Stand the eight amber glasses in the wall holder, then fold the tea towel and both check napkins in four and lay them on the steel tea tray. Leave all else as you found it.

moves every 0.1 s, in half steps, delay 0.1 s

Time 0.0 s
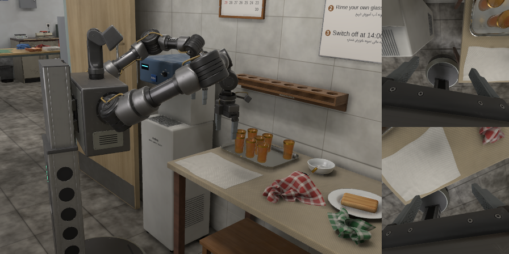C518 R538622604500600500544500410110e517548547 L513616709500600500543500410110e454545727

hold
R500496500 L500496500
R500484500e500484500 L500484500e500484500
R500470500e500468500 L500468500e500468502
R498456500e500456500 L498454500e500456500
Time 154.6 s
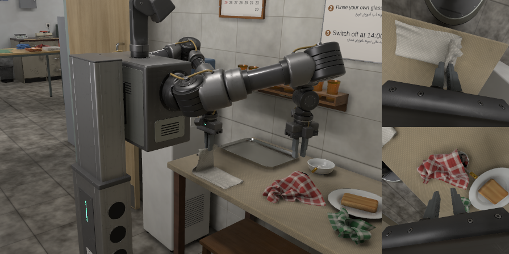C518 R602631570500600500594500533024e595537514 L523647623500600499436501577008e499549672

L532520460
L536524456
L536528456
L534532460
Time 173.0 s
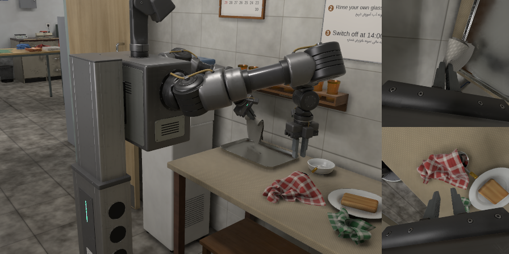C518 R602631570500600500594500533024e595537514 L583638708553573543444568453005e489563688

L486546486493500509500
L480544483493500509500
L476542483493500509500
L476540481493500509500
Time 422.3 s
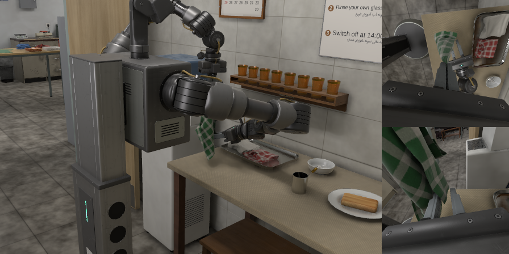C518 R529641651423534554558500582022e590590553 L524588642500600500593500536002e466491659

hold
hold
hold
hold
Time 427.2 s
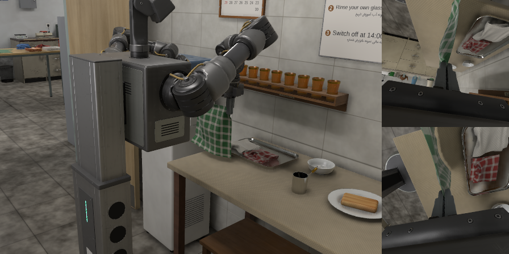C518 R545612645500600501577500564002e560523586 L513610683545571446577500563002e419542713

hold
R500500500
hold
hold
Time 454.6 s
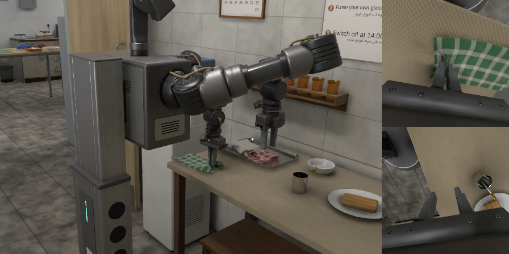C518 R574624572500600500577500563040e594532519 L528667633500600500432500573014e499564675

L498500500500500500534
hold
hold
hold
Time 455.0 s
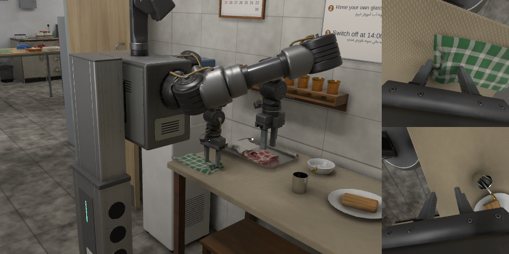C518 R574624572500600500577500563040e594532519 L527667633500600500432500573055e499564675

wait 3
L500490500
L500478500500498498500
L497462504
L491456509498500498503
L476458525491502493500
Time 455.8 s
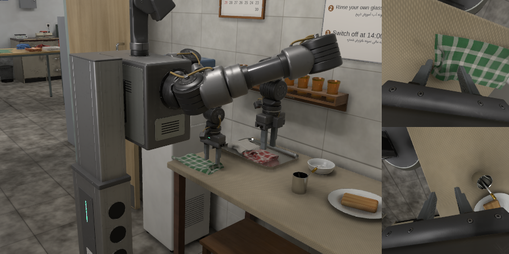C518 R574624572500600500577500563040e594532519 L527662633501600500431500572055e498559677

L462466541482504485495
L448472558476504481500
L439474565475504478490
L434474568475504476500
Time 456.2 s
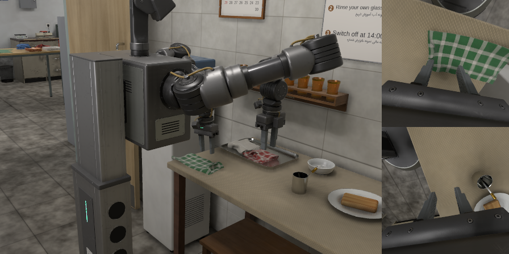C518 R574624572500600500577500563040e594532519 L519655642511599487434517573047e476557699

L437474564475506476500
L439484565475506476500
L443494561473504476496
L446506557471502476500
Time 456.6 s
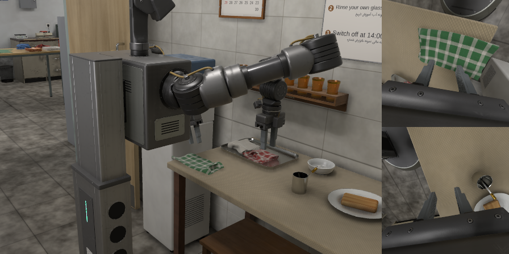C518 R574624572500600500577500563040e594532519 L506651656526591469442541570043e439563715

L453512552471500476500
L455520547473500478500
L457522547473500478500
L459522547475500478500
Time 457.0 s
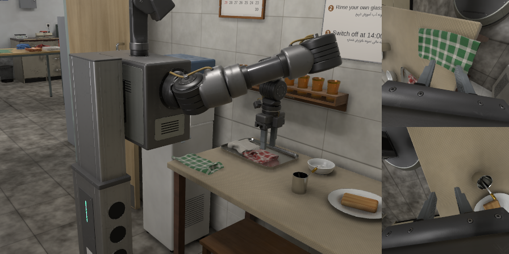C518 R574624572500600500577500563040e594532519 L496654667540578451450563560043e412571716

L462520543477500479497
L467518534480500483500
L472514527484500486500
L481510520489500490500
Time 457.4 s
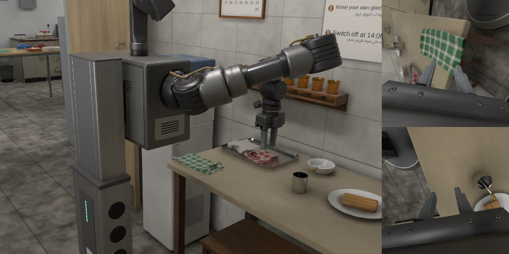C518 R574624572500600500577500563040e594532519 L489658676549563440460578548040e401576713

L486506514493500493500
hold
L498502502
hold
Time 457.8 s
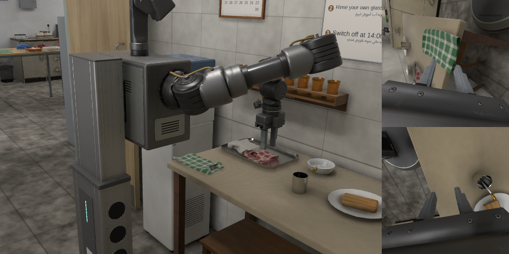C518 R574624572500600500577500563040e594532519 L486659678552557437464582545040e399577713

hold
L500500500
L500502500498500500500e496512499
L500506500494500497500e498514500
L500512498491500495500e500518498
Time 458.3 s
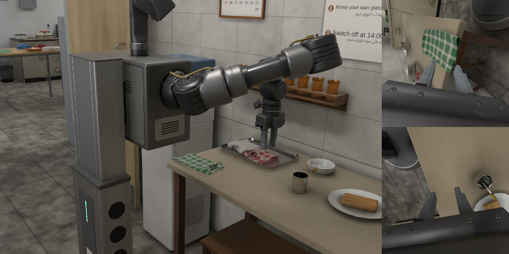C518 R574624572500600500577500563040e594532519 L487659678552557437464582544040e399578713

L504514499489500490500
L504524497487500488504
L503530496484500486500
L503530496482500485500
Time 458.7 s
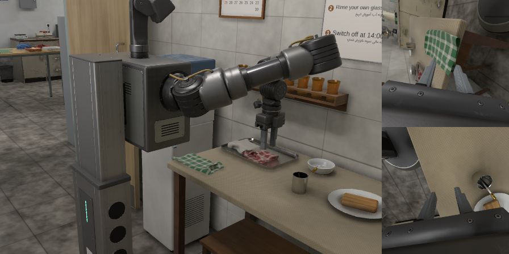C518 R574624572500600500577500563040e594532519 L487663678556547432470588536041e401585712

L503528496482500485500
L504522497486498486500
L505518493489498490500
L510514489493500493500
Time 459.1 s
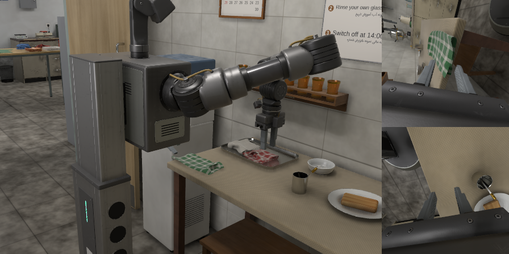C518 R574624572500600500577500563040e594532519 L488668677560533427478594525044e403593710

L514514484496500497503
L517512482
L517510480
L517508478500500500497
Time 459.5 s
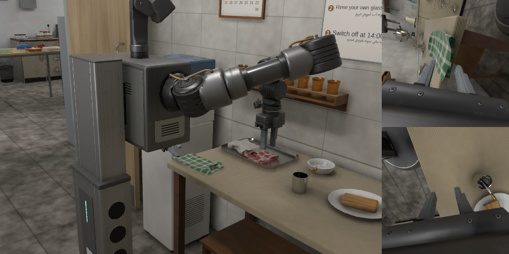C518 R574624572500600500577500563040e594532519 L491671674560530426480595523047e406597710

L517508480
L517506480
L515506482
L512506487
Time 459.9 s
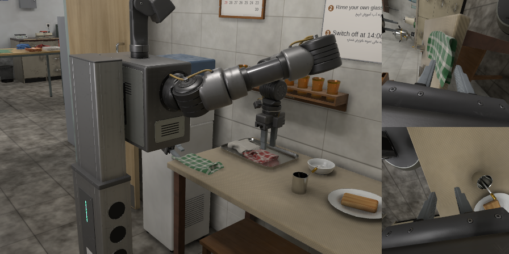C518 R574624572500600500577500563040e594532519 L494673669560530426480595523042e409599709

hold
L500500498
hold
hold
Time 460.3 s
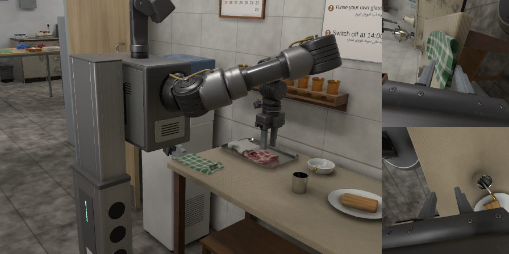C518 R574624572500600500577500563040e594532519 L495673668560530426480595523042e409599709

L500500500500500500485
hold
L500498500
hold
hold
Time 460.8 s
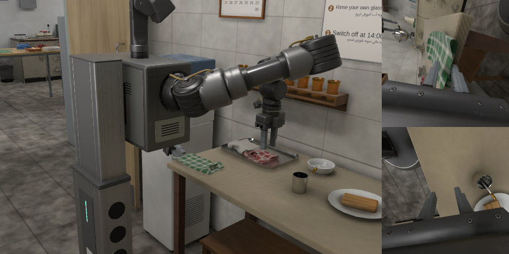C518 R574624572500600500577500563040e594532519 L495673668560530426480595523027e409599709

L500500500500500500488
hold
L500498500500500500493
hold
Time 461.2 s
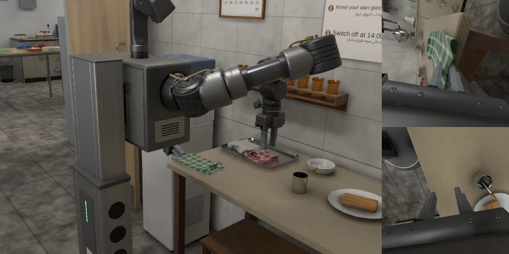C518 R574624572500600500577500563040e594532519 L495673668560530426480595523006e409599709

L500498500500500500497
hold
L500498500
hold
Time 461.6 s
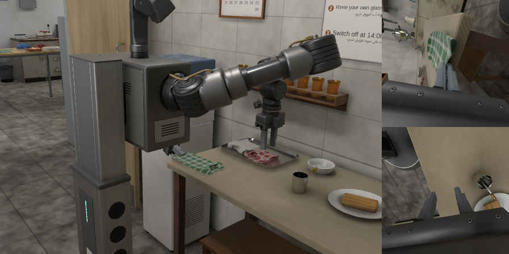C518 R574624572500600500577500563040e594532519 L495673668560530426480595523002e409599709

hold
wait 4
L493496505504500503500
L489494511506500503500
L486492516507500505500
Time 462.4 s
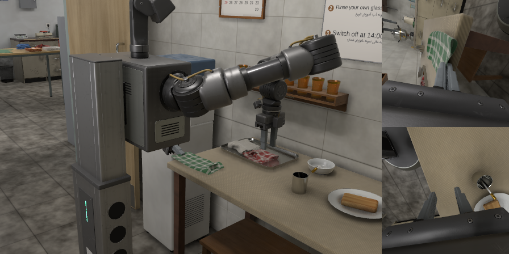C518 R574624572500600500577500563040e594532519 L494672669560533427479595525002e408597710

L486492516507500505500
L485492518509500507500
L485492518509500507500
L486490514509502507500
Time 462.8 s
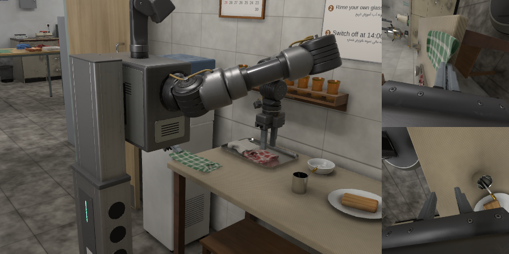C518 R574624572500600500577500563040e594532519 L491670673559540429475592531002e405592711

L488490513509502505500
L490492511507500507500
L493492509507500507500
L493492507509500507500
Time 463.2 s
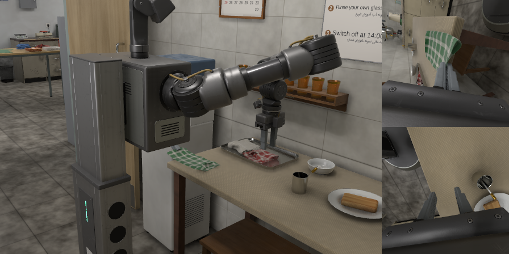C518 R574624572500600500577500563040e594532519 L489669675556546432471589536002e404588712

L493492507509500507500
L495490507507500507500e501476506
L495492507507500507500e497478504
L495490505509500507500e497482504
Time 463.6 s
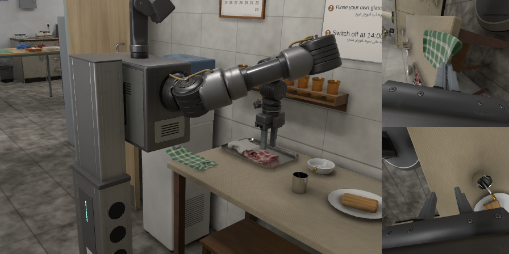C518 R574624572500600500577500563040e594532519 L488667677554553435466585541002e403584713

L493490505509500507500
L493490507507500507500
L493492507507500507500
L495490507507502507500
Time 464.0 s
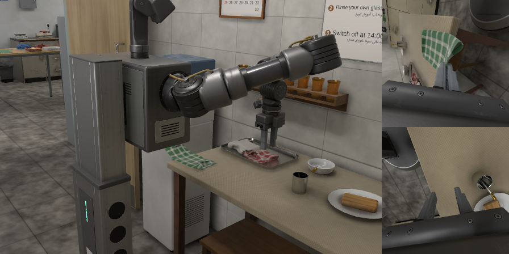C518 R574624572500600500577500563040e594532519 L486665678551559438462580546002e401580713

L495490507509502507500
L495490507509500507500
L493490505507500507500
L493490505507500505500
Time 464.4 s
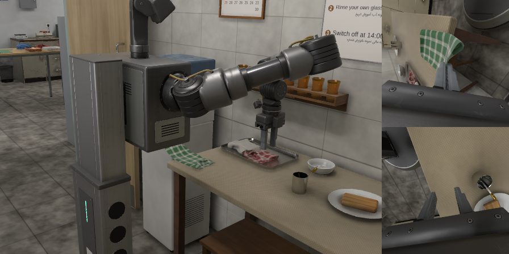C518 R574624572500600500577500563040e594532519 L485663680548565441459576551002e401577713

L495490505507500507500
L495488505507500507500
L495488505509500507500
L495488505509500505500
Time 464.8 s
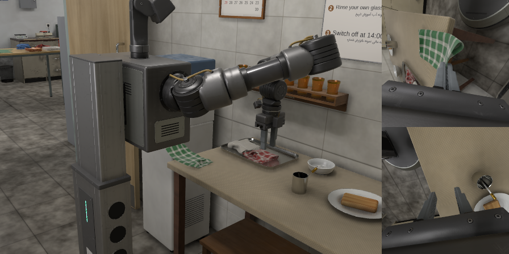C518 R574624572500600500577500563040e594532519 L484661681545570445456572554002e400575714

L496488503507500505500
L497488506507500507500
L497488506507500507500
L497486504507500507500
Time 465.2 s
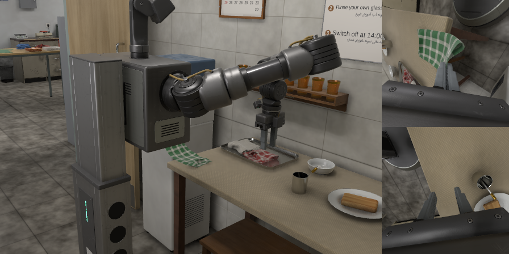C518 R574624572500600500577500563040e594533519 L483658682542575450452566558002e400572714

L496486503507500507500
L496488503507500507500
L495488505507500505500
L496488503507500505500
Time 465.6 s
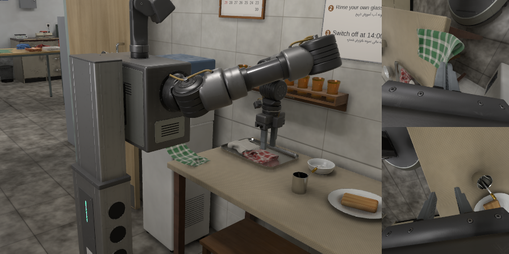C518 R574624572500600500577500563040e594533519 L483656683539579453450561561002e400570714

L497490504507500505500
hold
L500498502
hold
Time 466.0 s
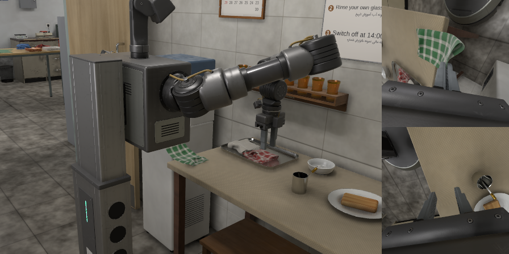C518 R574624572500600500577500563040e594533519 L482654683537582456448557564002e400569714

hold
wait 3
L498496502502500502500
L495494505505500507500
L495492507507500507500
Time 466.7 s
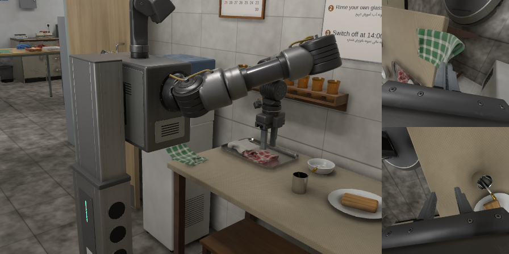C518 R574624572500600500577500563040e594533519 L482654684536583457447556564002e401568714

L495490507507502507500
L495490505507500507500
L500490502507500509500
L505492495509500509500
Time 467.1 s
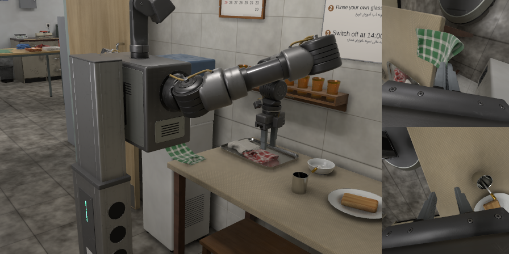C518 R574624572500600500577500563040e594533519 L481652685532587461445550567002e402566715

L510492489509500507500
L512492485509500507500
L512490487509498507500e532484504
L512490487509500507500e536480505
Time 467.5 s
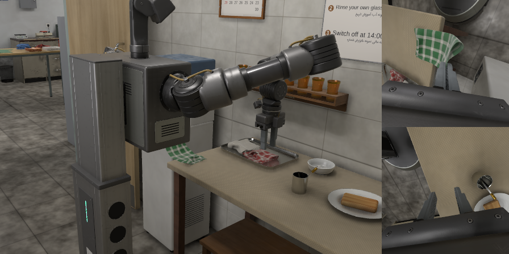C518 R574624572500600500577500563040e594533519 L483650683527590467442543570002e408563716

L512490487509500507500
L512490487509500507500
L512492487509498509500
L512492487509498509500
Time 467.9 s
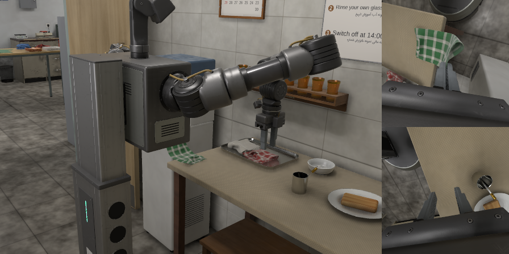C518 R574624572500600500577500563040e594533519 L485648681522594473440535572002e416560716

L512492485509500507500
L512494487509500507500
L512494487509500507500
L512496487509500507500
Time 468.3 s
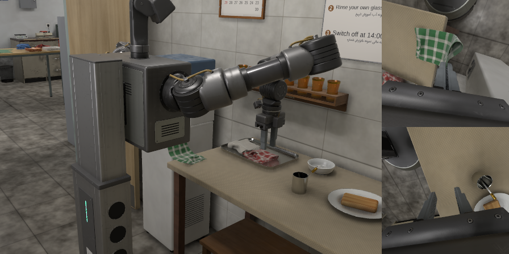C518 R574624572500600500577500563040e594533519 L488647678517596479438527573002e425557716

L512496487509500509500
L511496489509498509500
L511498489509498507500
L510498487509500507500
